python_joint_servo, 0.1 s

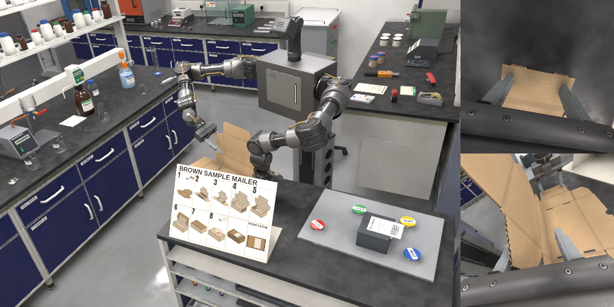R joints 87 58 -111 115 -20 29 67, 429 -161 1024, -11 88 -47, 99 4 -16, 60. L joints 91 24 -112 105 -69 -5 80, 483 177 905, 0 0 -100, 100 0 0, 80. Torso joints 797. Base. Camera 1415 1117 1995, -53 -65 -54, -73 68 -9
right.servo_j([1.520, 1.016, -1.942, 2.012, -0.355, 0.510, 1.169])
right.gripper.move(0.060)
left.servo_j([1.582, 0.421, -1.950, 1.828, -1.200, -0.083, 1.388])
left.gripper.move(0.080)
torso.move(0.797)
base.move(0.000, 0.000, 0.000)

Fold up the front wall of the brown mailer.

right.servo_j([1.515, 1.044, -1.940, 2.062, -0.339, 0.444, 1.099])
right.gripper.move(0.066)
left.servo_j([1.571, 0.422, -1.954, 1.821, -1.194, -0.091, 1.387])
